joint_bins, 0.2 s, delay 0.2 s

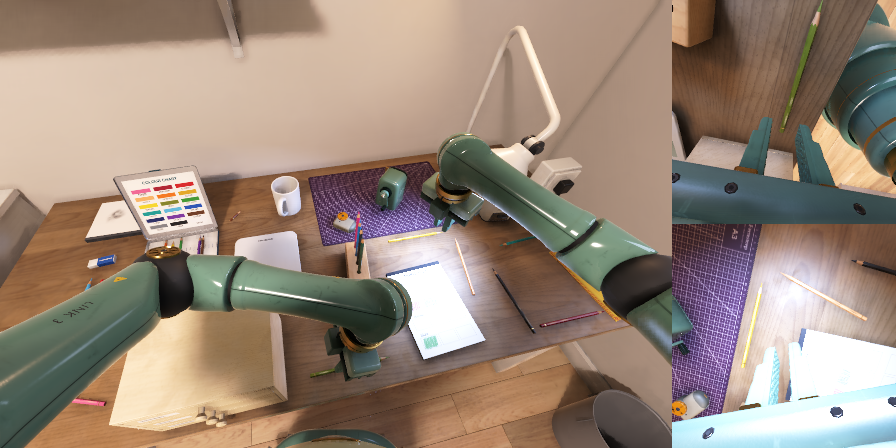R joints 59 32 -56 86 88 -122 133, 549 -248 141, 13 -16 -98, -77 -64 0, 12. L joints 62 3 -96 101 106 -129 70, 278 -6 72, -5 24 -97, -98 -22 0, 26. Torso joints 344. Base. Head 0 50. Camera 140 -1 626, 64 0 -77, 0 -100 0

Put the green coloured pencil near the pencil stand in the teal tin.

128 128 128 128 128 128 128 29 128 128 128 128 128 128 128 61 128 128 128 128 128 128
